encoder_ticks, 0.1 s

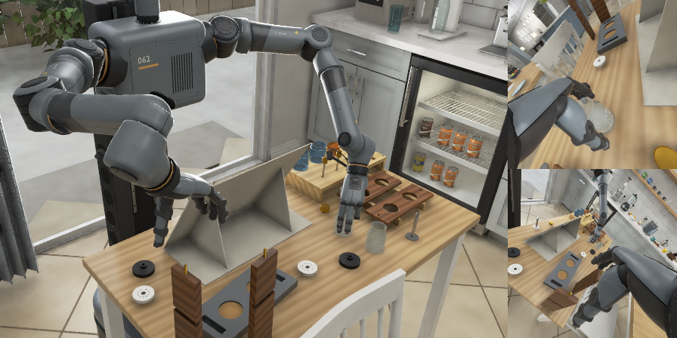R joints 77 59 -53 57 120 -98 -78, 638 -297 383, 0 0 -100, -13 99 0, 96, tips 17 -13 122, 29 106 123, 6 107 125, -18 107 121. L joints 55 76 -88 91 127 -25 -58, 536 332 51, -1 0 -100, -60 80 0, 83, tips 17 3 123, 28 -96 125, 6 -96 124, -13 -40 67. Torso joints 678. Base. Camera 1259 -703 937, -64 58 -51, 66 75 3
2923,2721,1443,2695,3419,930,1166,96,17,-13,122,29,106,123,6,107,125,-18,107,121,2671,2911,1047,3078,3489,1767,1388,83,17,3,123,28,-96,125,6,-96,124,-13,-40,67,678,0,0,2048

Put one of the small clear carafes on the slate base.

2923,2721,1443,2695,3419,930,1166,96,17,-13,122,29,106,124,6,107,125,-18,107,121,2670,2911,1047,3079,3488,1768,1389,81,17,0,123,28,-94,125,6,-94,124,-13,-40,67,678,0,0,2048
